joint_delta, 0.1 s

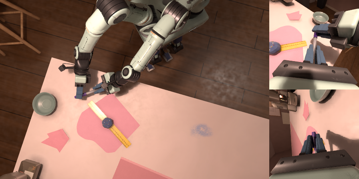R joints 100 2 14 127 112 40 106, 136 -634 982, 61 -56 -56, -62 11 -78, 18. L joints -76 76 -15 55 62 32 105, 158 -545 989, -14 -80 -59, -98 18 0, 12. Torso joints 340. Camera 340 -429 2025, -9 5 -99, 48 88 0

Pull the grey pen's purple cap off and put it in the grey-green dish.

R501530495447466491534491 L501499501502501499498494
